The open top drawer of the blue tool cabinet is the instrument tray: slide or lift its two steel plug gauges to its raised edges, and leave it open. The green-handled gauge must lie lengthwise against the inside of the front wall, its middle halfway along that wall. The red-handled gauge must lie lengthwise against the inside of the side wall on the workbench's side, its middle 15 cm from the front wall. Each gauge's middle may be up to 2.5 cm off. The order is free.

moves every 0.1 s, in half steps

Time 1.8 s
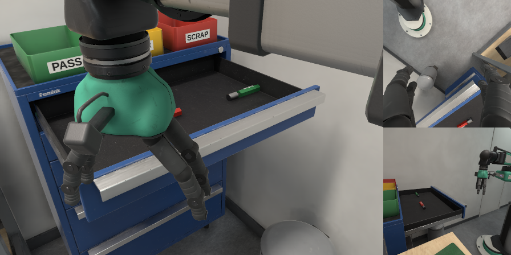C531 R485561316500600499401500517126t518426647i518574647m482574647r482426647e503499298

Rt500501500i500499500m500499500r500501500
R506500515500502500500t500509500i500491500m500491500r500509500
R515500537502506499500t500512500i500488500m500488500r500512500
R524500561502510499500t500511500i500489500m500489500r500511500
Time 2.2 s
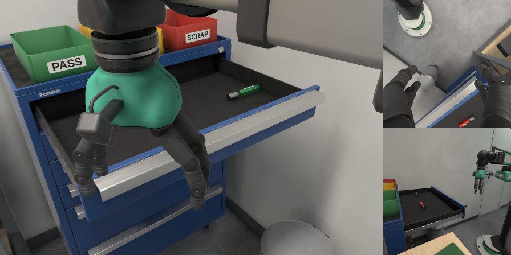C531 R488561321500600500402500520111t518436647i518564647m482564647r482436647e504499301

R532500582500514500500t500508499i500490499m500490499r500510499
R537500595500516500500t500506500i500489500m500489500r500511500
R539500599500516500500t500505500i500489500m500489500r500511500
R538500597500514500500t500506500i500488500m500488500r500512500
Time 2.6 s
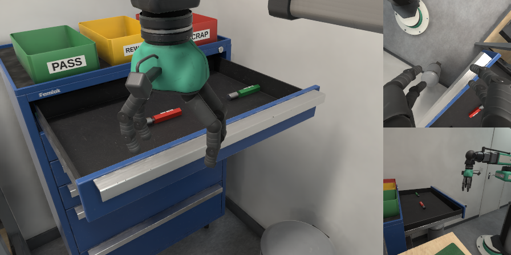C531 R496561342499600499405500531091t518444647i518551647m482551647r482449647e509499319

R538500597502514499500t500507500i500489500m500489500r500511500
R536500597502516499500t500508500i500489500m500489500r500511500
R536500597502516499500t500508500i500488500m500488500r500512500
R539500599499516498500t500509500i500489500m500489500r500511500
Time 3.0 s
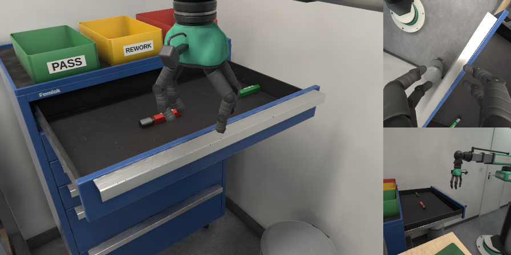C531 R504561364500600500409500542068t518454647i518538647m482538647r482462647e515499339

R538500597499516498500t500509500i500495500m500495500r500505500
R538500597502516499500t500509500i500496500m500496500r500504500
R538500597502516499500t500501500i500497500m500497500r500503500
R538500597502514499500t500508499i500484497m500484497r500516497
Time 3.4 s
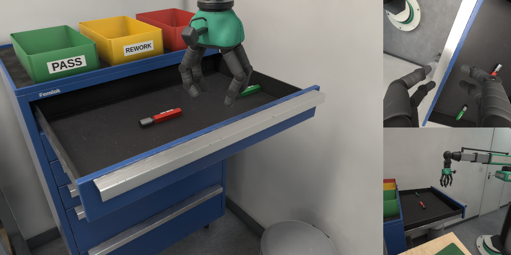C531 R513560385500600500415500553054t518462647i518532647m482532647r482468647e521499360

R538500597502514499500t500504500i500499500m500499500r500501500
R538500597500516500500t500505500
R538500597500516500500t500502500
R538500597502516499500
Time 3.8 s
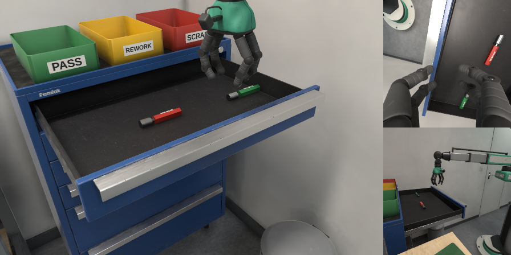C531 R521561407500600500422500563047t518467646i518531647m482531647r482469647e527499381

R536500596502516499500
R538500597500516500500
R538500597500514500500
R538500597500514500500
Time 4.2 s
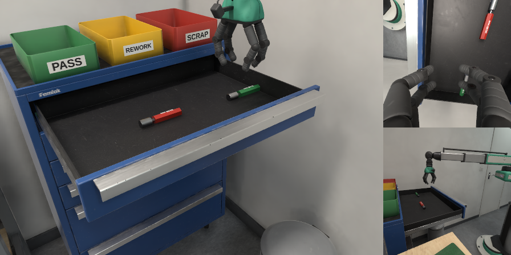C531 R529561429500600499430500571048t518468646i518531647m482531647r482469647e534499401

R538500597502516499500
R538500597502516499500
R538500597500516500500
R535500589500514500500
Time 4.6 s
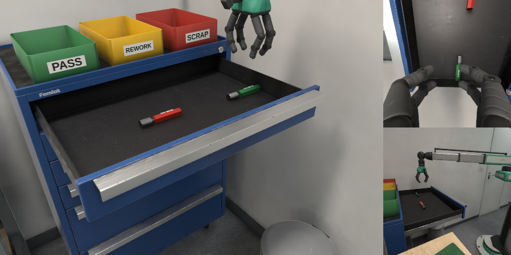C531 R538561450500600499439500579048t518468646i518531647m482531647r482469647e541499423

R529500579502512499500
R523500560502510499500
R515500539500506500500
R509500522
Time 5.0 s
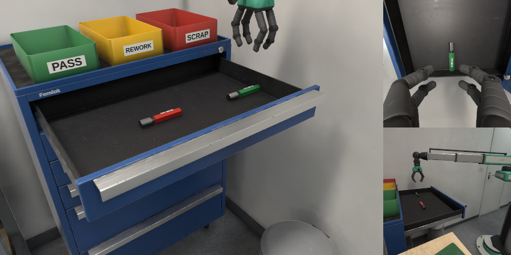C531 R542561462500600499444500583048t518468646i518531647m482531647r482469647e545499436

R504500509502502499500
hold
R499500498500500500500
hold
R497500508500498500500
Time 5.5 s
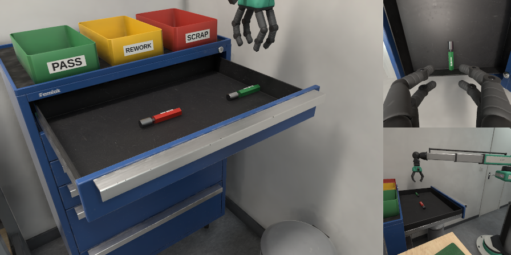C531 R542561462500600500445500583048t518468646i518531647m482531647r482469647e546499437

R492500523500496500500
R492500524500496500500
R496500512
hold
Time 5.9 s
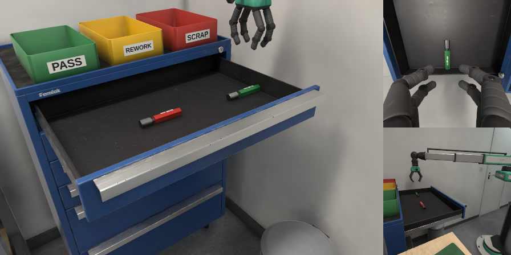C531 R541561466500600500443500582048t518468646i518531647m482531647r482469647e545499441

hold
hold
R500504500
R500516500e500516500
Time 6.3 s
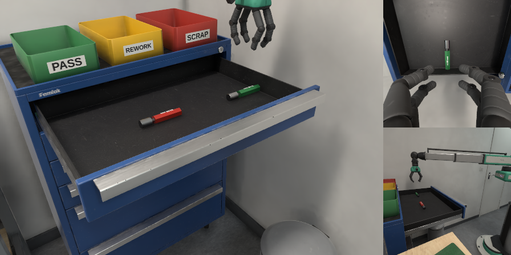C531 R541561466500600500443500582048t518468646i518531647m482531647r482469647e545499441

R500532500e500532500
R500546500e500540500
R500556500e500544500
R500558500e500544500
